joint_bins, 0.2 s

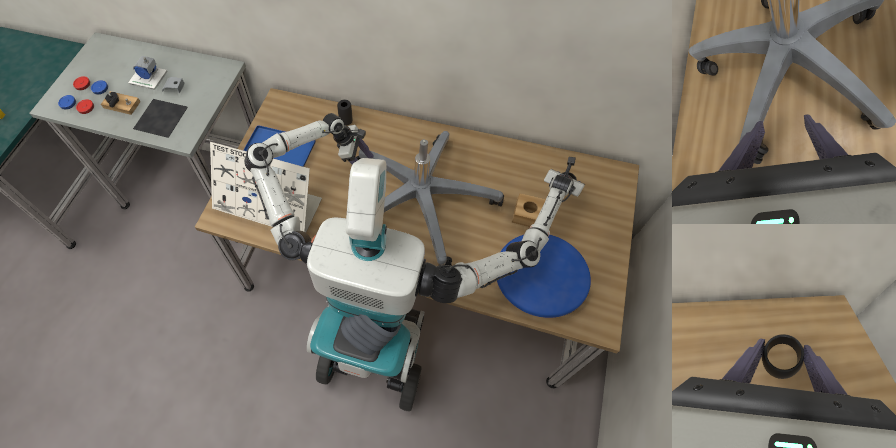R joints 63 46 -41 43 52 -51 7, 718 -591 81, 66 -21 -72, -30 -95 0, 71. L joints 121 41 -124 90 -48 59 128, 528 150 174, 9 -42 -90, -99 -11 -5, 74. Torso joints 238. Base. Camera -594 -252 1806, 44 23 -87, 31 -94 -9

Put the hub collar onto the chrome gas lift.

129 130 128 131 128 125 129 121 128 128 128 128 128 128 128 148 128 128 128 128
